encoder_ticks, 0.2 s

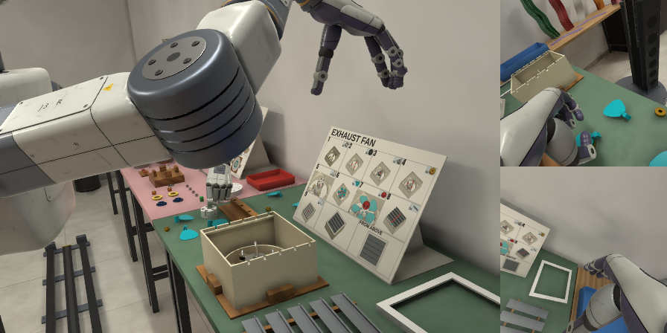R joints 101 29 -66 86 -114 99 -129, 623 -123 1260, 0 0 -100, 100 0 0, 96, tips 15 -12 123, 21 106 124, 4 106 125, -13 107 122, -28 104 102. L joints 26 60 -27 71 107 -103 -95, 403 435 861, -24 -11 -96, 11 98 -14, 9, tips 17 -29 105, 18 -63 106, 6 -43 73, -10 -40 65, -21 -39 59. Torso joints 729. Base. Camera 353 -762 1346, 14 95 -29, 98 -17 -8
3192,2375,1301,3030,752,3169,578,96,15,-12,123,21,106,124,4,106,125,-13,107,122,-28,104,102,2339,2736,1737,2853,3267,879,972,9,17,-29,105,18,-63,106,6,-43,73,-10,-40,65,-21,-39,59,729,0,0,2048

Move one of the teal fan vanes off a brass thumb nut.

3193,2375,1301,3030,752,3169,578,96,15,-12,123,21,106,124,4,106,125,-13,107,122,-28,104,102,2337,2734,1735,2853,3262,883,970,13,17,-27,106,17,-66,108,6,-43,74,-10,-40,66,-21,-39,60,729,0,0,2048
